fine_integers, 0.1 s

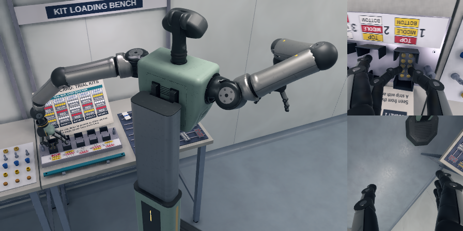R 411 -313 399, 0 0 -100, 0 100 0, 126, tips 0 -75 145, 23 74 147, 0 74 147, -23 74 147. L -176 699 51, 9 -6 -99, -82 56 -11, 10, tips 0 15 145, 23 -78 145, 0 -13 147, -23 -81 144. Base. Camera -956 -644 1312, 67 44 -60, 56 -83 1
41065,-31325,39896,-11,-31404,-1,12610,0,-7531,14509,2303,7363,14674,0,7363,14674,-2303,7363,14674,-17572,69888,5083,-14447,27282,-1512,1008,0,1470,14509,2303,-7784,14533,0,-1308,14702,-2303,-8087,14431,0,0,0

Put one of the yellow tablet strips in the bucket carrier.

41064,-31303,39909,-10,-31409,-12,12610,0,-7528,14510,2303,7360,14675,0,7360,14675,-2303,7360,14675,-17481,69905,5151,-14453,27269,-1512,0,0,1420,14309,2303,-9090,13830,0,-1008,14352,-2303,-9396,13577,0,-6,-4
